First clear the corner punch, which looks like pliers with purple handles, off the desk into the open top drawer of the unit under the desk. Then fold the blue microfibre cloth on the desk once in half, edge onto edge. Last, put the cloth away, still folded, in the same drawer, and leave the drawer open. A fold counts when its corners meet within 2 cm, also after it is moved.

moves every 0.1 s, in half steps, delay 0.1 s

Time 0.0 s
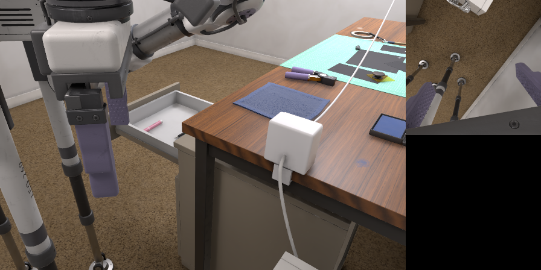C532 R479548316500600500512500401110e513521393

hold
R500494500
R500482500e500482500
R500464500e500464500
R500450500e500452500
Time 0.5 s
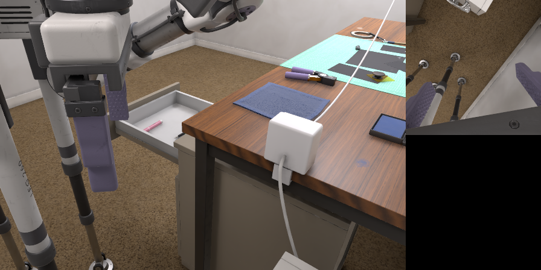C532 R479545316500600500512500401110e513519393

R500444500e497450499
R500450500e499454498
R500456500e500456500
R500464500e503458501
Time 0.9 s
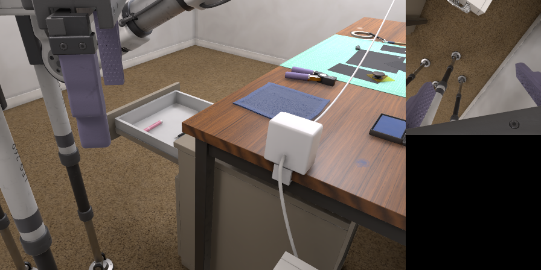C532 R479535316500600500512500401110e513509393

R500476500e504468502
hold
hold
hold
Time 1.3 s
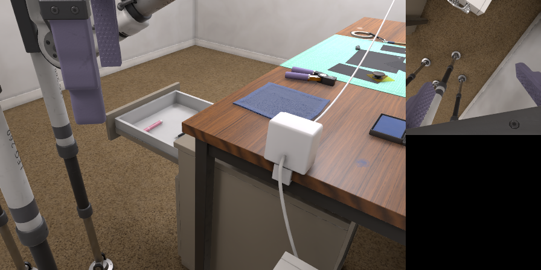C532 R479531316500600500512500401110e513503393

hold
hold
R507502510500500500460
R515506526500502500460
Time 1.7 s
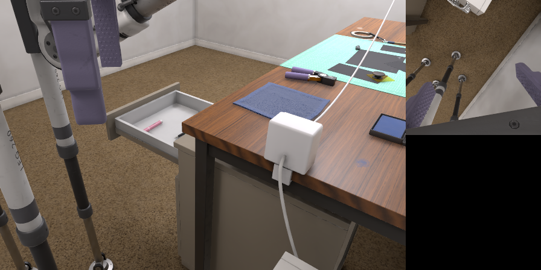C532 R479531316500600500512500401110e513503393

R530510548500504500460
R541514569500506500500
R551518586500506500460
R555520593500506500460
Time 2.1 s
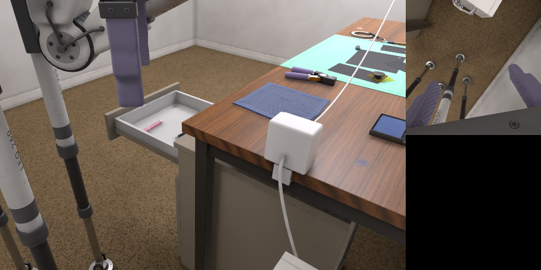C532 R486533327501600500509500400086e517507403

R558522596502508499460e506524609
R558522596502508499464e490506620
R559520598502506499500e474494626
R558520596500506500500e473506617
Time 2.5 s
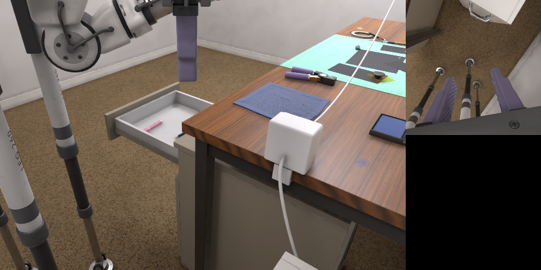C532 R498538346501600500504499400040e518512425

R558522596500508500500e463508614
R558522596502508499500e462516608
R559520598502506499500e450506601
R558520596502506499500e442500597
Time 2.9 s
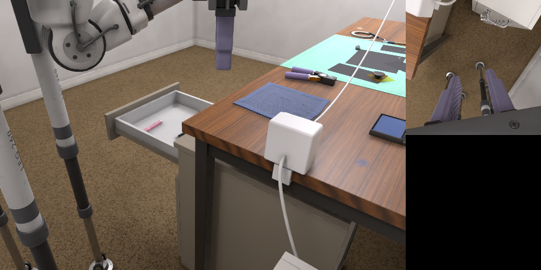C532 R510542366501600500499500400034e512514449

R559522598502508499500e439504589
R558522596502508499500e440506579
R558522596500506500500e442510571
R558520596499506498500e448518562
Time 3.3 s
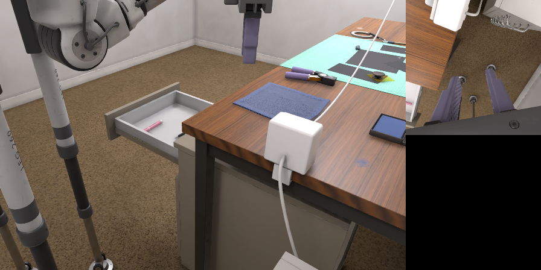C532 R522547386501600500493500400034e500515468

R559522598501508497500e445510554
R559522598502508499500e449508546
R558522596502508499500e458514538
R558522596500506500500e456504532
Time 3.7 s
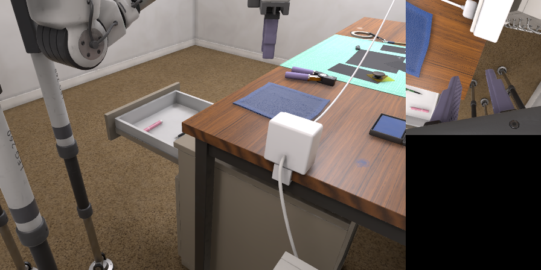C532 R534551406502600499488499401034e489518479

R559522598502506499500e460502527
R559520598502506499500e472514523
R558522596501508497500e485528520
R558524596502508499500e483510514
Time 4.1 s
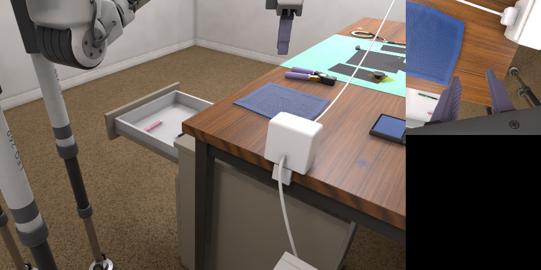C532 R546556426502600499484499401034e481520485

R556522597502508499500e483492507
R558520596502506499500e491498504
R558520596501506497500e502514503
R558522596501508497500e508518502
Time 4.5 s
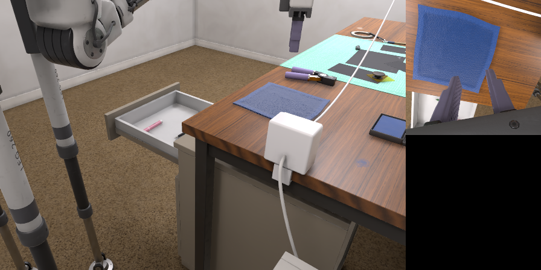C532 R558560446502600499478499402034e479521487

R558522596502508499500
R559522595502508499500
R558522593502506499500
R558522596502506499500
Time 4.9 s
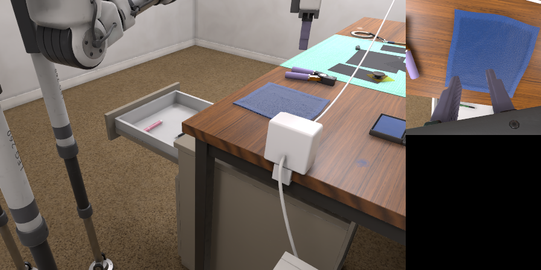C532 R570565466502600499473500404034e482526487

R558522593502508499500e543510474
R560522592501508497500e550508466
R555520586501506497500e552508460
R550518577502506499500
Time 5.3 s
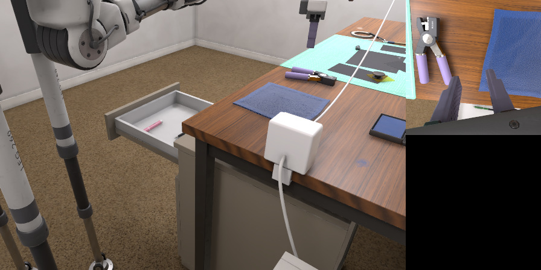C532 R582569486503600498468499405034e491529482

R538512556
R523508535502502499500
R512502514
R507500503
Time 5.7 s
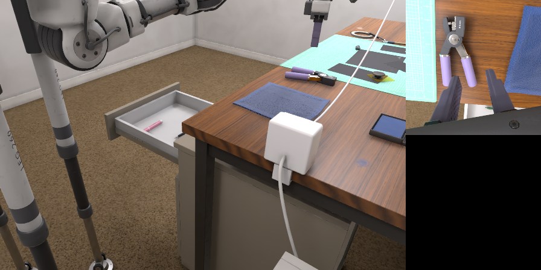C532 R588572496503600499466500406034e501530472

hold
hold
hold
R500508500
R501524502500502500500e501504504
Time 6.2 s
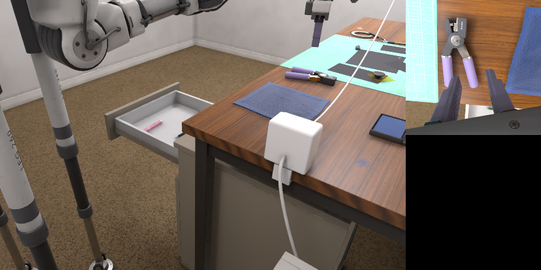C532 R589571496503600499466500406034e502530471

R503548505501502502500e501506502
R501566509501500504500e503508498
R499578513e503514501
R495576518501498502500e499514506
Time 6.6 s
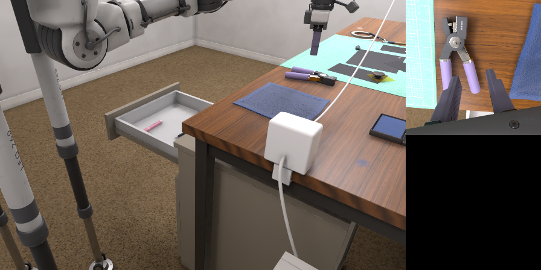C532 R589580497502600499465500406034e502532472

R492566517501498502500e496510505
R493546514501498502500e501506502
R496522508
R499508503
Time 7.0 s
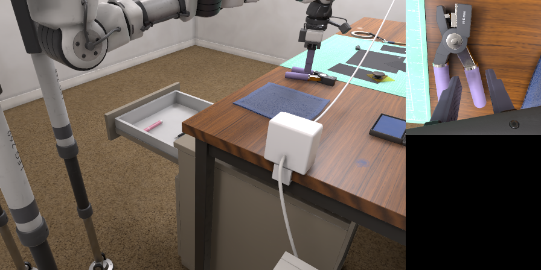C532 R588594501500600500466500406034e502534472

hold
hold
hold
R502508499
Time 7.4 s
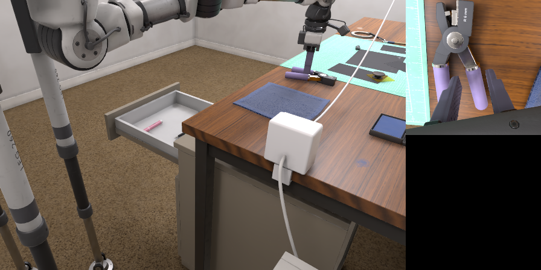C532 R588595501500600500467500406034e502534472

R502518499500498500500
R501530497
R501536497
R500534500
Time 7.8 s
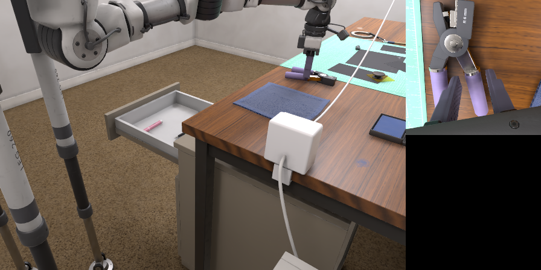C532 R588599501500600500467500405034e502536472

R501526502
R500514500
hold
hold
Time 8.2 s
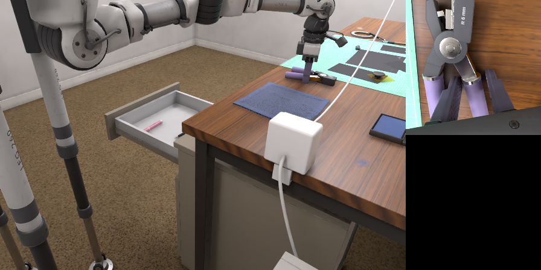C532 R588603501500600500467500405034e502539473

R500504500500500500466
hold
hold
hold
hold
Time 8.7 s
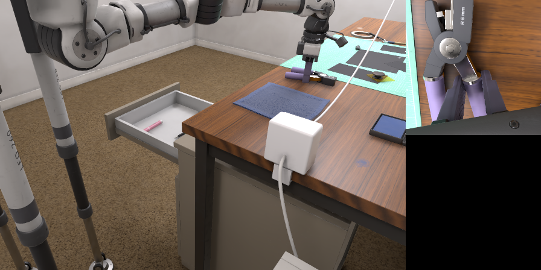C532 R588603501500600500467500405023e502539473

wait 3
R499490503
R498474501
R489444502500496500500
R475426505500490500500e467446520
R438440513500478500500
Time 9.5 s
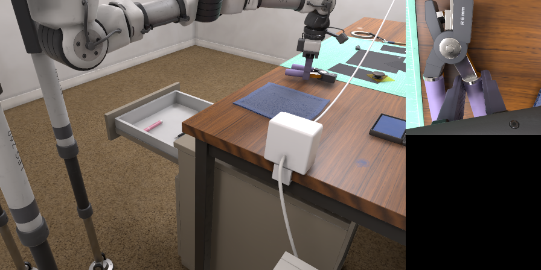C532 R587599501500600500468500405023e501536474

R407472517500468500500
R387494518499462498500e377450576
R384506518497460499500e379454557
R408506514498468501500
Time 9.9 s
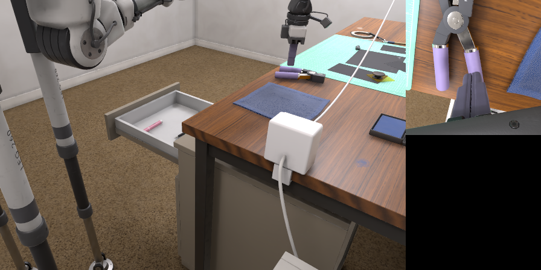C532 R571591504500600501488501401000e483524486

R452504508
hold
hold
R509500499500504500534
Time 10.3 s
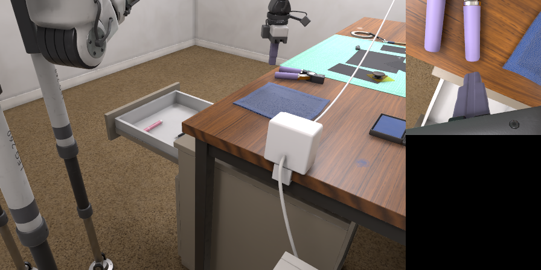C532 R559591506500600500502500400000e471520491

R522502497500508500500
R543506493500514500500
R560510489500520500500
R568510486500522500500
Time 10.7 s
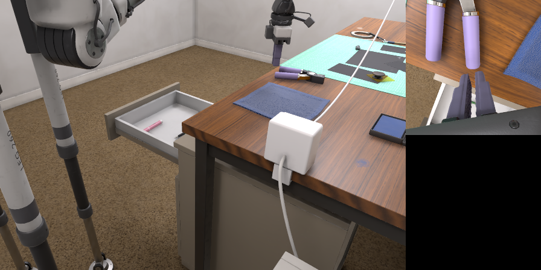C532 R564592505500600500496500400015e475522489

R567510489500522500500e572526464
R551508490500518500500
R533504495502512499500
R513502498
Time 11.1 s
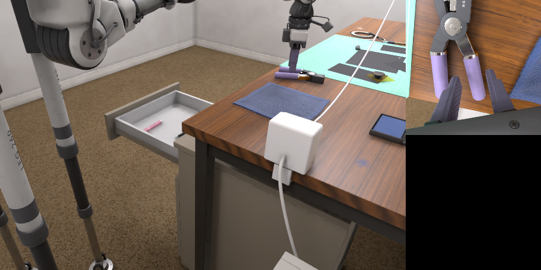C532 R576594503500600499481499402034e489528483

hold
R502500499500500500500
hold
hold
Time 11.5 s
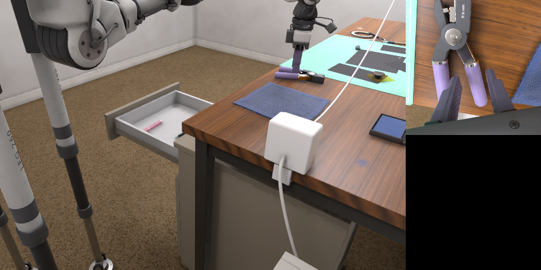C532 R578594502500600500479500402034e491529482

R500510500500498500500
R500522500500496500500
R502536499500496500500
R503542501500496500500
